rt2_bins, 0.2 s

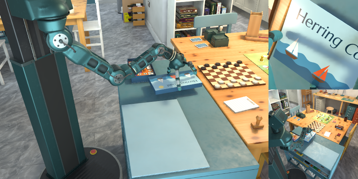R 383 551 60, 21 25 -94, -61 -72 -33, 148, tips 0 -77 151, 86 50 142, -87 50 141. Base. Camera 972 -588 773, -55 65 -52, 78 62 -5

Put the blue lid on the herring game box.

0 133 124 148 128 128 113 0 128 128 128 128 128 128 128 128 128 128 128 128
